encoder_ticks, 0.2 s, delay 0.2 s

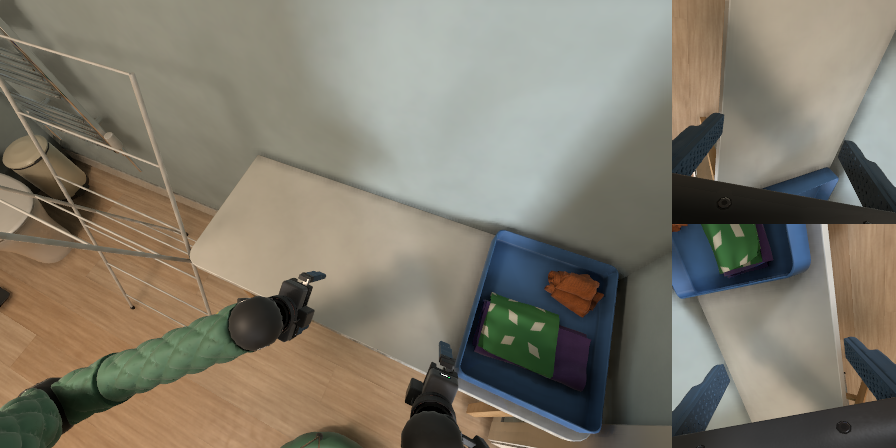R joints -12 17 -25 139 -5 -89 -61, 493 -128 193, 57 4 -82, -82 0 -57, 110. L joints 0 36 -33 137 12 -87 -44, 525 162 194, 52 -10 -85, 85 0 52, 110. Torso joints 931. Base. Camera 368 -44 953, 41 27 -87, 43 -90 -8
1913,2239,1762,3632,1988,1031,1352,110,2051,2452,1676,3607,2179,1054,1553,110,931,0,0,2048

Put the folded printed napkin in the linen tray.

1911,2240,1763,3632,1988,1033,1352,110,2049,2453,1676,3608,2179,1055,1553,110,932,0,0,2048
